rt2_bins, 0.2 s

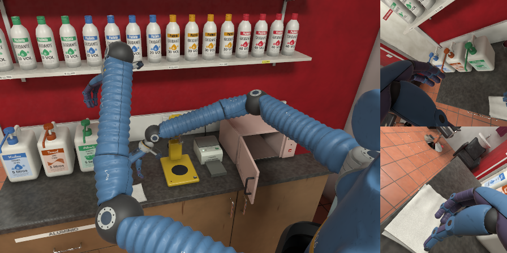R 874 -184 964, 0 0 -100, 67 74 0, 40, tips 14 14 144, 23 69 142, 6 69 142, -10 70 137. L 874 -69 1376, 0 0 -100, -100 0 0, 116, tips 15 27 139, 23 -111 142, 6 -111 142, -10 -112 137. Camera 176 569 1821, 42 -76 -50, -87 -49 3

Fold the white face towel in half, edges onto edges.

0 126 128 122 128 128 128 165 128 128 128 128 128 128 128 128 128 128 128 128 128 128 128 128 128 128 0 128 128 128 128 128 128 128 128 128 128 128 128
